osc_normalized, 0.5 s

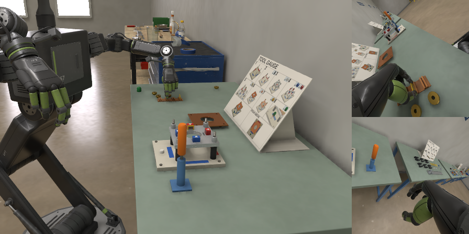R 387 -408 249, 0 0 -100, 97 -26 0, 41, tips 15 19 124, 24 75 125, 6 75 126, -10 40 66, -21 39 60. L 298 474 29, 0 0 -100, -50 87 0, 10, tips 15 -29 125, 16 -64 126, 7 -44 70, -10 -40 62, -21 -39 56. Base. Camera 883 -916 517, -33 87 -37, 93 36 2

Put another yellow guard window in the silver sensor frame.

[0.000, 0.000, 0.000, 0.000, 0.000, 0.000, 0.14, 0.000, 0.000, 0.000, 0.000, 0.000, 0.000, 0.000, 0.000, 0.000, 0.000, 0.000, 0.000, 0.000, 0.000, 0.000, 0.147, -0.321, 0.268, 0.000, -0.001, 0.245, 1.00, 0.000, 0.000, 0.000, 0.000, 0.000, 0.000, 0.000, 0.000, 0.000, 0.000, 0.000, 0.000, 0.000, 0.000, 0.000, 0.000, 0.000, 0.000]
